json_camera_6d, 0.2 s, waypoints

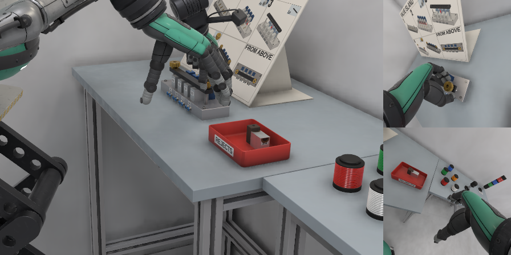R -12 -49 894, -2 93 37, 98 -5 17, 96, tips 15 -12 123, 21 106 124, 4 106 125, -13 107 122, -28 104 102. L 35 -105 1331, -2 93 36, -27 34 -90, 35, tips 15 -22 125, 24 -71 125, 6 -72 125, -10 -40 66, -22 -39 59. Camera 466, 2 -93 -36
{"right": {"position": [-0.012, -0.049, 0.894], "rotation": [-0.176, -0.363, 0.915, 0.984, -0.045, 0.171], "gripper": 0.096, "thumb": [0.015, -0.012, 0.123], "index": [0.021, 0.106, 0.124], "middle": [0.004, 0.106, 0.125], "ring": [-0.013, 0.107, 0.122], "little": [-0.028, 0.104, 0.102]}, "left": {"position": [0.035, -0.105, 1.331], "rotation": [0.963, 0.110, -0.246, -0.269, 0.341, -0.901], "gripper": 0.035, "thumb": [0.015, -0.022, 0.125], "index": [0.024, -0.071, 0.125], "middle": [0.006, -0.072, 0.125], "ring": [-0.010, -0.040, 0.066], "little": [-0.022, -0.039, 0.059]}}

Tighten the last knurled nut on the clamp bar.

{"right": {"position": [-0.012, -0.049, 0.894], "rotation": [-0.176, -0.364, 0.915, 0.984, -0.045, 0.171], "gripper": 0.096, "thumb": [0.015, -0.012, 0.123], "index": [0.021, 0.106, 0.124], "middle": [0.004, 0.106, 0.125], "ring": [-0.013, 0.107, 0.122], "little": [-0.028, 0.104, 0.102]}, "left": {"position": [0.034, -0.106, 1.330], "rotation": [0.993, -0.019, 0.112, 0.112, 0.365, -0.924], "gripper": 0.035, "thumb": [0.015, -0.021, 0.124], "index": [0.024, -0.071, 0.125], "middle": [0.006, -0.072, 0.125], "ring": [-0.010, -0.040, 0.066], "little": [-0.022, -0.040, 0.059]}}
